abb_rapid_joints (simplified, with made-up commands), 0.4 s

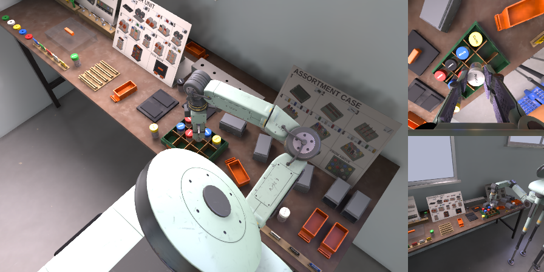R joints 7 112 -79 107 -65 93 147, 506 353 135, 0 0 -100, -69 -72 0, 32. Torso joints 586. Base. Camera 0 -131 1143, 41 37 -83, 67 -74 0
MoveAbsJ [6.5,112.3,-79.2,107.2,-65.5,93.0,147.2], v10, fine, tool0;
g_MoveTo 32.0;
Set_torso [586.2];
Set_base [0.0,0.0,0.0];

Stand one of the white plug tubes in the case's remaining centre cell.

MoveAbsJ [6.3,109.8,-83.3,109.5,-69.1,89.4,148.0], v150, fine, tool0;
g_MoveTo 26.5;
Set_base [0.0,0.1,0.0];
